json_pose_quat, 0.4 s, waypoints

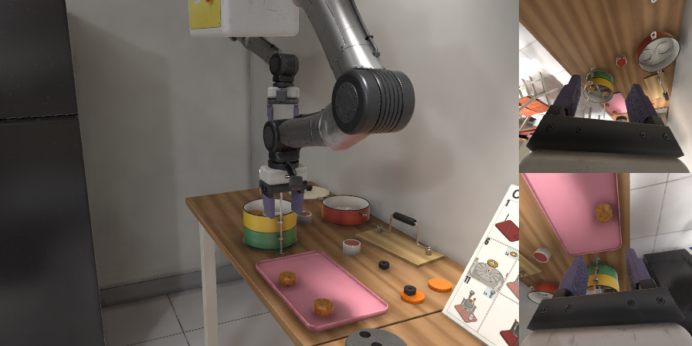R 24 -199 179, 0 0 -100, -100 -1 0, 58. L 233 251 303, -8 -12 -99, 82 -57 0, 70. Base. Camera -415 -1140 562, 36 89 -27, 93 -38 -1
{"right": {"position": [0.024, -0.199, 0.179], "rotation": [0.000, 0.709, -0.705, -0.003], "gripper": 0.058}, "left": {"position": [0.233, 0.251, 0.303], "rotation": [0.034, 0.884, 0.463, -0.062], "gripper": 0.070}, "base": [0.000, 0.000, 0.000]}

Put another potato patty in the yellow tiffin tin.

{"right": {"position": [0.022, -0.226, 0.088], "rotation": [0.002, 0.680, -0.733, -0.002]}, "left": {"position": [0.233, 0.252, 0.303], "rotation": [0.034, 0.884, 0.463, -0.061]}}
